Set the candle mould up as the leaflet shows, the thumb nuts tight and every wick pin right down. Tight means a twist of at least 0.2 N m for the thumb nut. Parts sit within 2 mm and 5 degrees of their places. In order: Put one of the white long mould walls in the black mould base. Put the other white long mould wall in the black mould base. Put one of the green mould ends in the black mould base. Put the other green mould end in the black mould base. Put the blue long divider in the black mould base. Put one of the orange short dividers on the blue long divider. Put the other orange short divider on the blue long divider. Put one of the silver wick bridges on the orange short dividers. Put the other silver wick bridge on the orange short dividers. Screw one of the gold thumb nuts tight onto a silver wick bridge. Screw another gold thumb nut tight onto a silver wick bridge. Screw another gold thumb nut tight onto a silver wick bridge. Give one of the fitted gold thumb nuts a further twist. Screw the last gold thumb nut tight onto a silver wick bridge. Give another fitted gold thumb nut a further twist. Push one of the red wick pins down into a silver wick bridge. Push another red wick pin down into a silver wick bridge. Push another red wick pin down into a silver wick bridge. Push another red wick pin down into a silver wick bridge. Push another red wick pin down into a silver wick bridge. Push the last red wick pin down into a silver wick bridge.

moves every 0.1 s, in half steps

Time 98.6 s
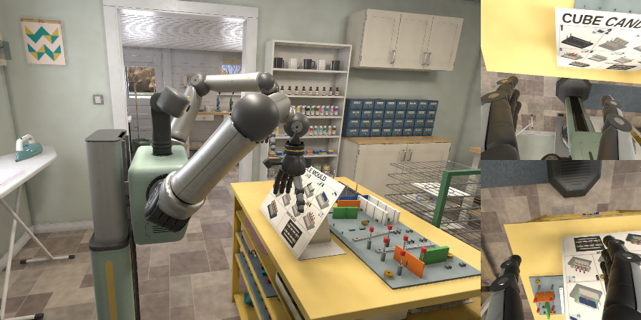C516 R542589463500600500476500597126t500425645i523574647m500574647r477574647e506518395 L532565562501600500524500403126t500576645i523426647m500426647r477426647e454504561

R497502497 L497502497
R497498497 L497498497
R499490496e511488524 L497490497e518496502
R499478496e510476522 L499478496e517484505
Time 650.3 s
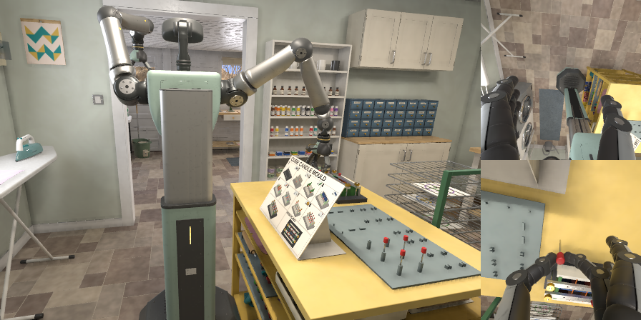C516 R601604588499600501452499588009t500485644i523577645m500512646r477579645e563467571 L358498675500600501597499523126t500576645i523426647m500426647r477426647e352436601

hold
hold
hold
hold
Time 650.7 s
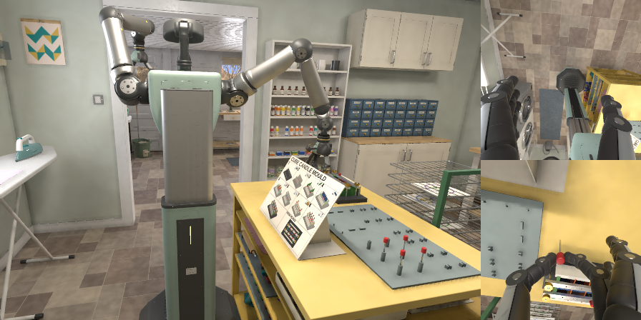C516 R601604589499600501452499587009t500485644i523577645m500512646r477579645e563467572 L358498677500600501597500523126t500576645i523426647m500426647r477426647e353436601

hold
R510496516500486500500
R523492540500470500500
R538488563500452500500
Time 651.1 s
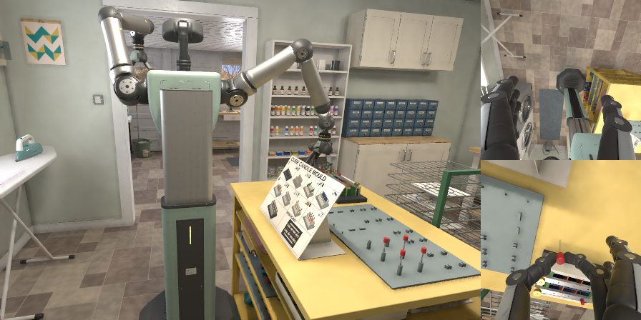C516 R604603594499600501439499579009t500485644i523577645m500512646r477578645e564467575 L358498676500600501597500523126t500576645i523426647m500426647r477426647e353436601

R548484578500440500500
R556482588501430497500
R560480593501426497500
R559480591502426499500
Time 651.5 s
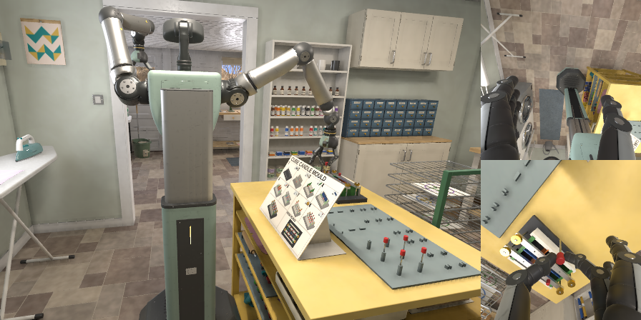C516 R617599614499600501407499538009t500485644i523577645m500512646r477578645e568469590 L358498677500600501597500523126t500576645i523426647m500426647r477426647e353436601

R557480592502426499500
R548484578501436497500
R542490568501446497500
R534500553501456497500
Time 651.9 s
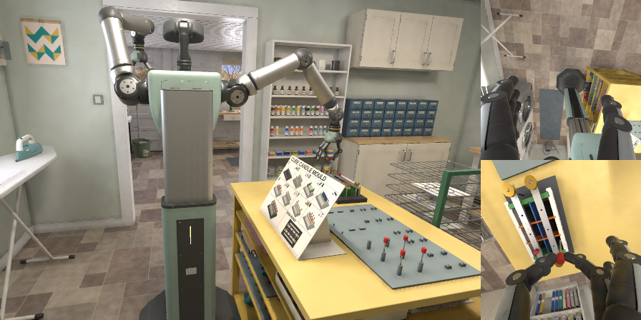C516 R628597631499600501400499493009t500485644i523577645m500512646r477578645e571473604 L358498677500600501597500523126t500576645i523426647m500426647r477426647e352436601

R529508545501462497500
R518518527500476500500
R509522512500490500500
R501514504
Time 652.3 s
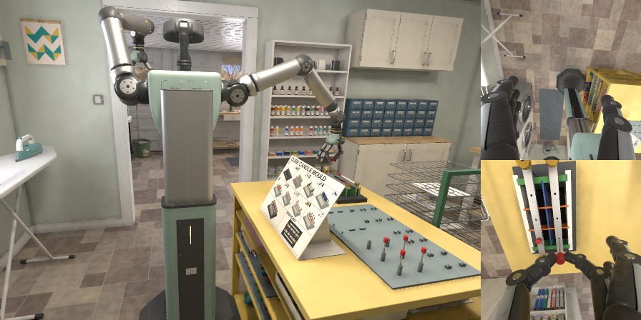C516 R631601637499600501402499478009t500485644i523577645m500512646r477578645e573479610 L358498677500600501597500523126t500576645i523426647m500426647r477426647e352436601

hold
R497498497
hold
R499498496500498500500
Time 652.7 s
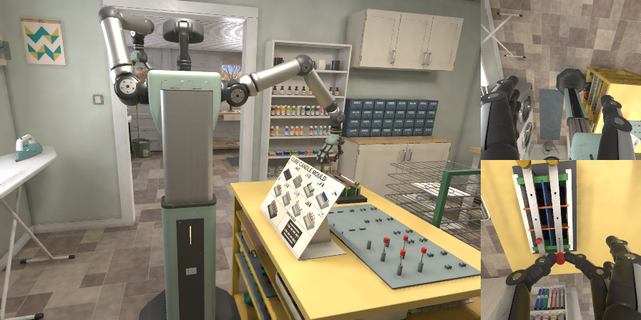C516 R631601637500600501402500478009t500485644i523577645m500512646r477578645e573479610 L358498677500600501597500523126t500576645i523426647m500426647r477426647e352436601

hold
hold
hold
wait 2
R497496499
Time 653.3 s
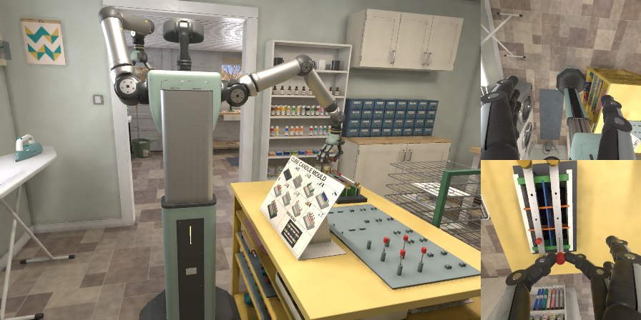C516 R631601636499600501403500477009t500485644i523577645m500512646r477578645e573480610 L358498677500600501597500523126t500576645i523426647m500426647r477426647e352436601

R497494499
hold
hold
hold
R503504501
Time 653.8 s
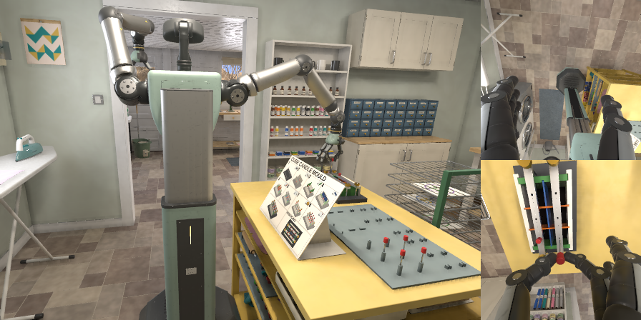C516 R631601637499600501403500477009t500485644i523577645m500512646r477578645e573479610 L358498677500600501597500523126t500576645i523426647m500426647r477426647e352436601

R503510503
R501508502
R500502500500500500500
hold
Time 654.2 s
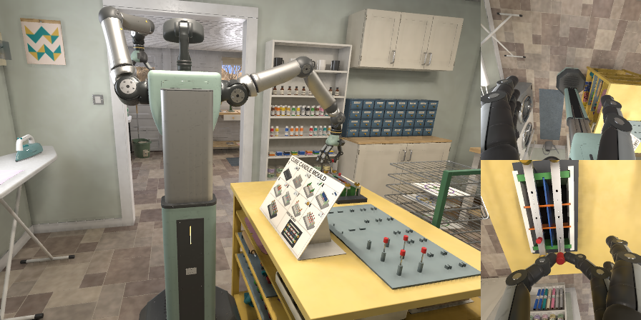C516 R632603638499600501403499477009t500485644i523577645m500512646r477578645e574481611 L358498677500600501597500523126t500576645i523426647m500426647r477426647e352436601

hold
R499496496
hold
hold
hold
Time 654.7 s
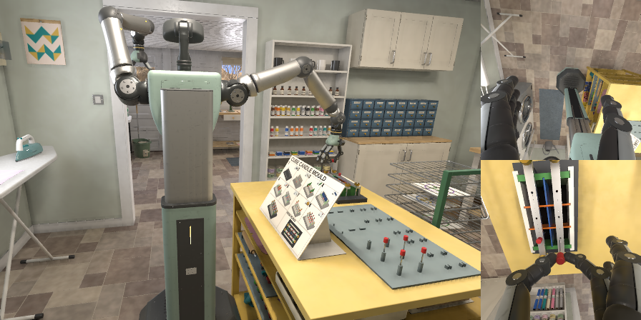C516 R632603638499600501403499477009t500485644i523577645m500512646r477578645e574481611 L358498677500600501597500523126t500576645i523426647m500426647r477426647e352436601

R499508496499500503500
R499516496
R499518498
R501512497
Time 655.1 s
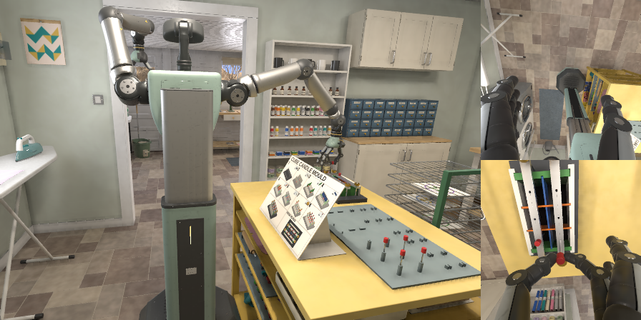C516 R632606638498600500403498477009t500485644i523577645m500512646r477578645e575484612 L358498677500600501597500523126t500576645i523426647m500426647r477426647e352436601

R499506496t500510496m500485494
hold
R497498499
hold
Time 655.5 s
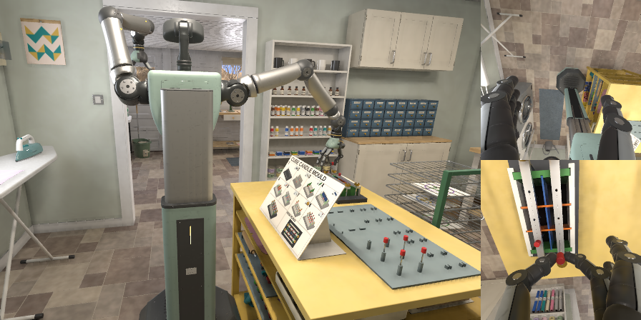C516 R632607637498600500403498477009t500485644i523577645m500512646r477578645e575485612 L358498677500600501597500523126t500576645i523426647m500426647r477426647e352436601

hold
hold
R499514496
R497532497
R497542499501500502500
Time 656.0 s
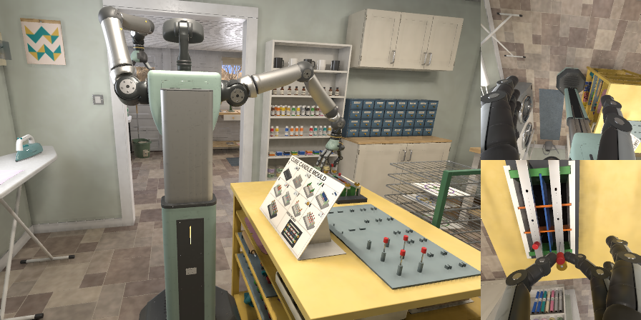C516 R632610637498600500403498477009t500485644i523577645m500512646r477578645e576487613 L358498677500600501597500523126t500576645i523426647m500426647r477426647e352436601

R499544498
R499542496
R497536497
R497526497
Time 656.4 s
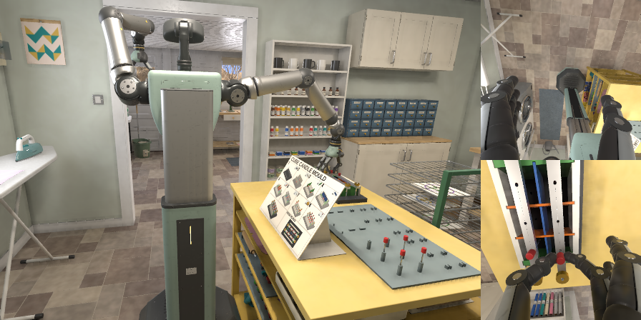C516 R632620637497600500403497477009t500485644i523577645m500512646r477578645e578495614 L358498677500600501597500523126t500576645i523426647m500426647r477426647e352436601

R497516497
R499510496
R499508496
R499504498
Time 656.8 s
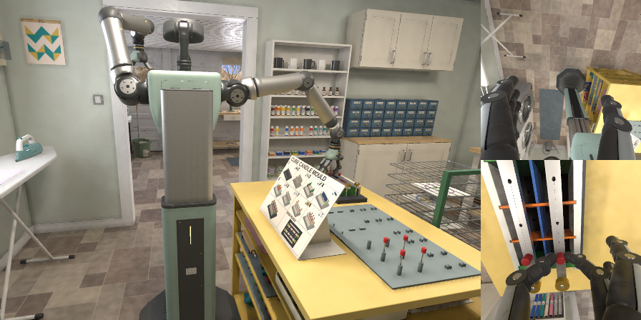C516 R632623637497600500403497477009t500485644i523577645m500512646r477578645e578497614 L358498677500600501597500523126t500576645i523426647m500426647r477426647e352436601

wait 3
Rt500505498m500492497
Rt500501500m500499500
Rt500499500m500501500
Rt500499500
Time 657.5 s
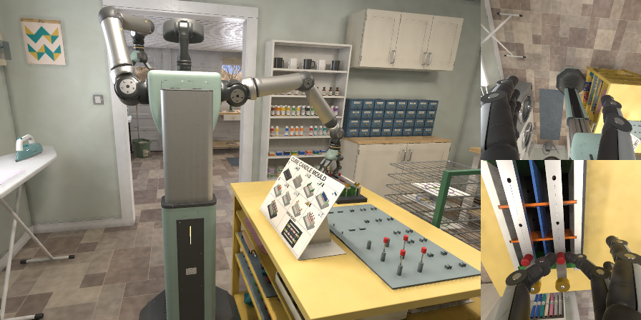C516 R632623637497600500403497477011t500485645i523577645m500513647r477578645e578498614 L358498677500600501597500523126t500576645i523426647m500426647r477426647e352436601

Rt500499500m500500499
Rt500499500m500501500
Rt500495500i500502499m500505500r500502499
R497498497t500492500i500512494m500508500r500513493
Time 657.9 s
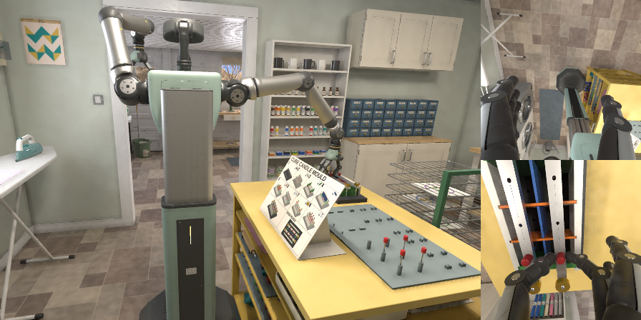C516 R632623637497600500403497477014t500483645i523577645m500515647r477579645e578498614 L358498677500600501597500523126t500576645i523426647m500426647r477426647e352436601

Rt500494500i500517491m500506500r500517490
Rt500498500m500503500r500517489
Ri500513491r500513490
R499498498i500510492
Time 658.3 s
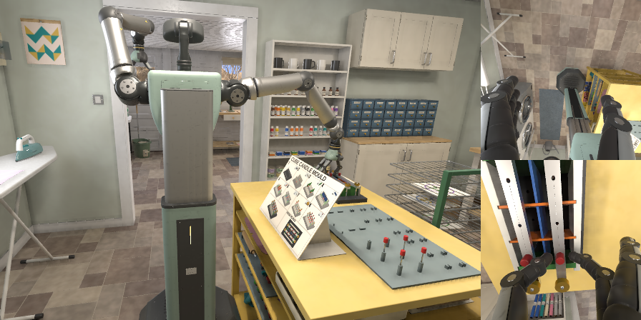C516 R632623637497600500403497477025t500478645i523594636m500520647r477597634e578498614 L358498677500600501597500523126t500576645i523426647m500426647r477426647e352436601

Rr500505495
Ri500505496r500503497
R499490496
R499476496
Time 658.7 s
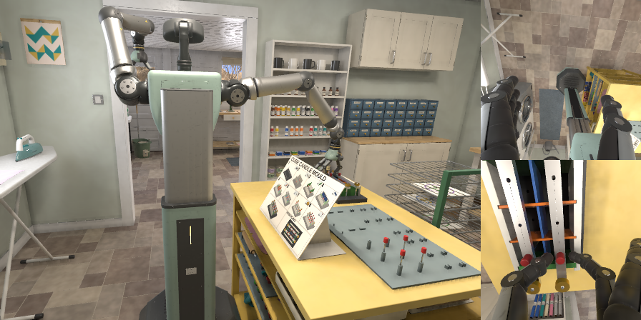C516 R632623637497600500403497477024t500478645i523602629m500520647r477602630e578497614 L358498677500600501597500523126t500576645i523426647m500426647r477426647e352436601

R499460498
R497452499
R497454499
R497466497
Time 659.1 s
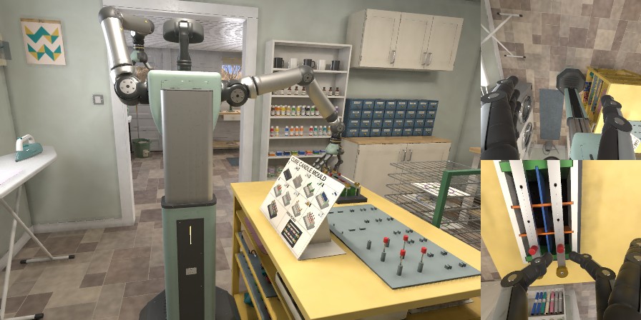C516 R632614638497600500403497477024t500478645i523603629m500520647r477602629e577490613 L358498677500600501597500523126t500576645i523426647m500426647r477426647e352436601

R499478496
hold
hold
hold
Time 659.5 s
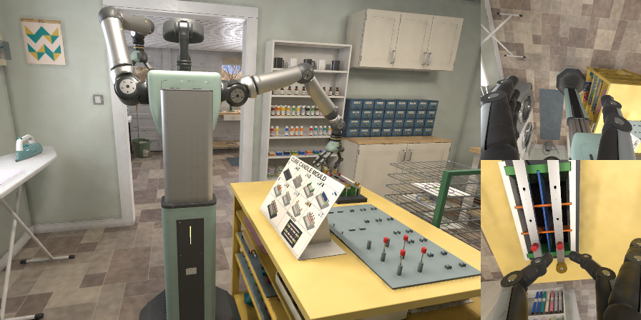C516 R632612637497600500403497477024t500478645i523603629m500520647r477602629e576489613 L358498677500600501597500523126t500576645i523426647m500426647r477426647e352436601

hold
B498500500
B493500500
B485500500
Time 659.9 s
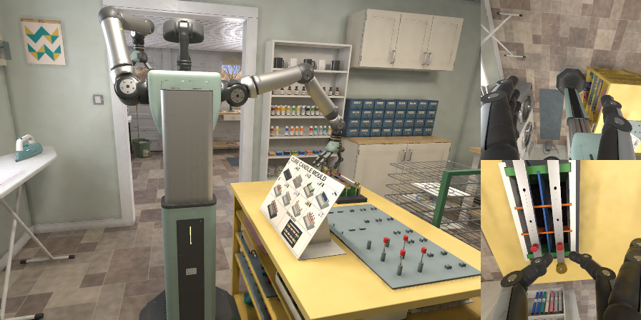C516 R632612637497600500403497477024t500478645i523603629m500520647r477602629e576489612 L358499676500600500597500523126t500576645i523426647m500426647r477426647e353436600

B475500500
B467501500
B460501499
B453501499
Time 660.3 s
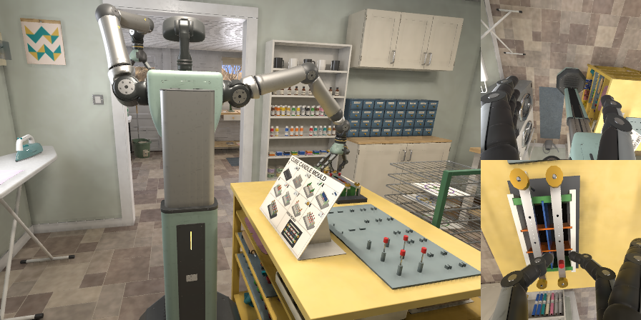C516 R635612623497600500403497478024t500478645i523603629m500520647r477602629e579488598 L361498663500600501597500522126t500576645i523426647m500426647r477426647e355436586

B447501500
B441501500
B436501501
B433501499
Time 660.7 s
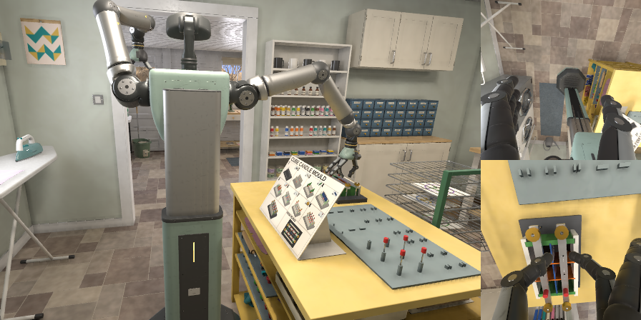C516 R641613601497600499403497478024t500478645i523602629m500520647r477602629e584486573 L368499642500600500597500522126t500576645i523426647m500426647r477426647e359436560

B431502499
R495494493502500499500 B428502499
B428502499
B431501499
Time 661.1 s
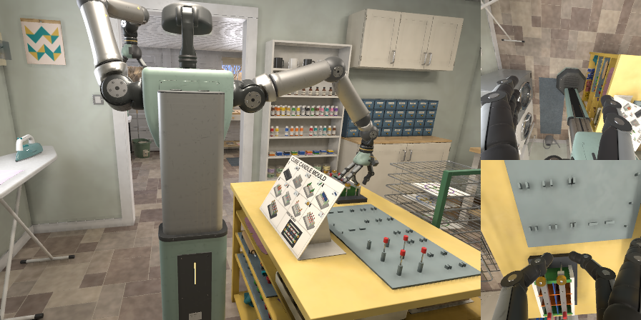C516 R646611568497600501402497478024t500478645i523602629m500520647r477602629e590486542 L372498607500600501598499522126t500576645i523426647m500426647r477426647e364436529

B432501499
B433501499
B436501499
B441501500
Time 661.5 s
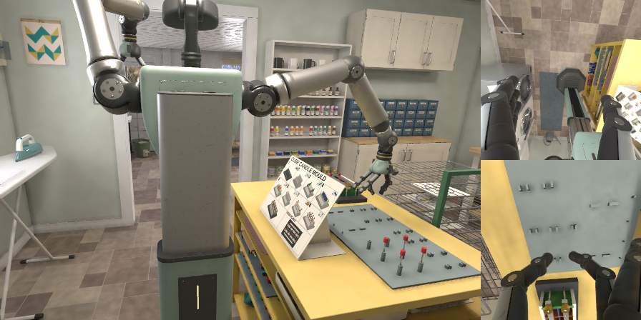C516 R653611540497600501402497478024t500478645i523602629m500520647r477602629e597486514 L380498581500600501598500522126t500576645i523426647m500426647r477426647e371436502

B445501501
B451501500
B458501499
B468501500
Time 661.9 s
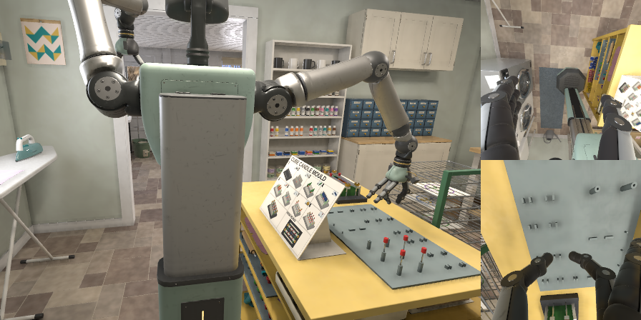C516 R658611518497600501402497478024t500478645i523602629m500520647r477602629e601484492 L385498558500600501598500522126t500576645i523426647m500426647r477426647e375437483

B475501500
B483501499
B490500499
hold
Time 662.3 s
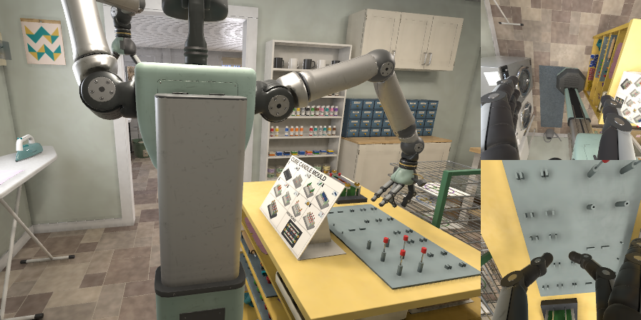C516 R659611510497600501402497478024t500478645i523602629m500520647r477602629e602484484 L386498551500600501598500522126t500576645i523426647m500426647r477426647e376437475

hold
hold
hold
hold
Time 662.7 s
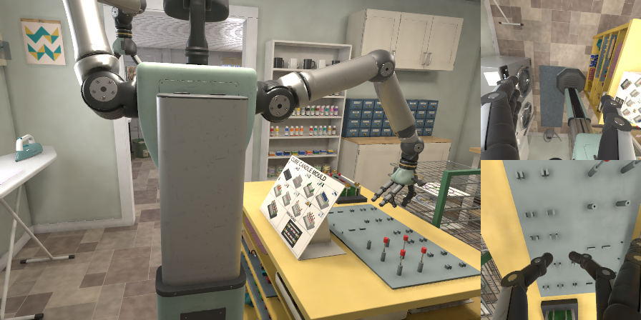C516 R659611511497600500402497478024t500478645i523602629m500520647r477602629e602484484 L386498553500600500598500522126t500576645i523426647m500426647r477426647e376437475

hold
hold
hold
hold
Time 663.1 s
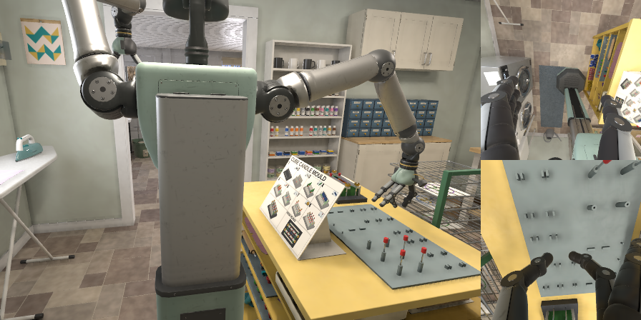C516 R660611510497600501402497478024t500478645i523602629m500520647r477602629e602484484 L386498551500600501598500522126t500576645i523426647m500426647r477426647e376437474

hold
R487500475t500499500m500501500 L496502495
R482500449
R475500426
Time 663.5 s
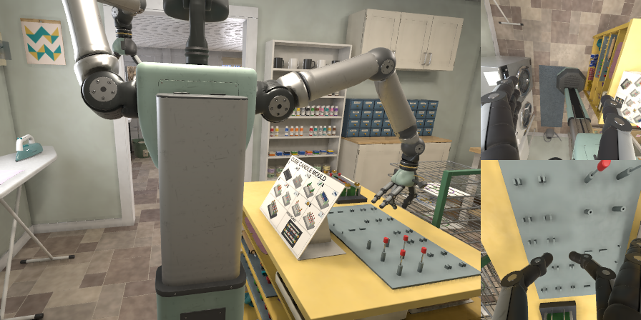C516 R658612506497600500402497478025t500478645i523602629m500521647r477602629e602482482 L386498552500600501598500522126t500576645i523426647m500426647r477426647e376437474

R470502407501498497500t500499500
R465504393
R461504388499498498500 L497502499
R465504398
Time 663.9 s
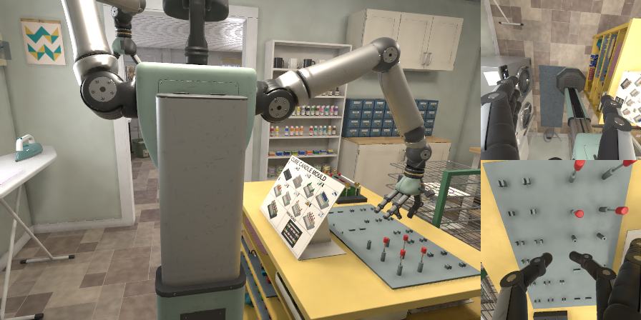C516 R651612485498600501403499477026t500477645i523602629m500521647r477602629e600476475 L386498551500600501598500522126t500576645i523426647m500426647r477426647e376437474

R469504409
R477504436500498500500
R484502457
R492500477
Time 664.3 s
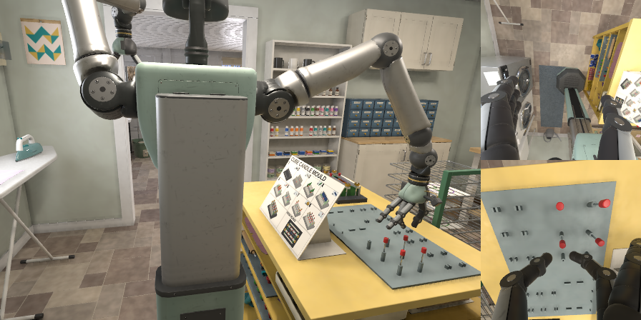C516 R646613470499600500403499476026t500477645i523602629m500521647r477602629e599474472 L386498551500600501598500522126t500576645i523426647m500426647r477426647e376437474

R495500491
hold
hold
hold
